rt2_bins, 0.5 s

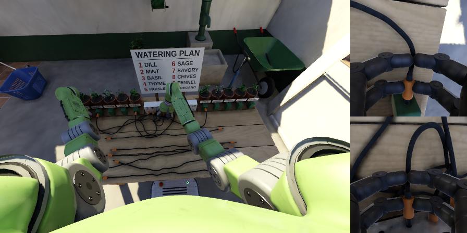R 535 57 38, -11 31 -95, 0 95 31, 0, tips 18 -8 131, 18 6 130, -18 11 129, -18 -12 130. L 536 601 42, -7 27 -96, -8 96 27, 0, tips 19 12 131, 18 -3 132, -18 -11 130, -18 12 130. Base. Camera 103 -2 744, 53 -3 -85, -6 -100 0

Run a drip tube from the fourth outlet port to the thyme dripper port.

0 131 128 128 128 128 128 255 128 128 128 128 128 128 128 128 128 128 128 128 130 128 128 128 128 128 255 128 128 128 128 128 128 128 128 128 128 128 128 128 128 128
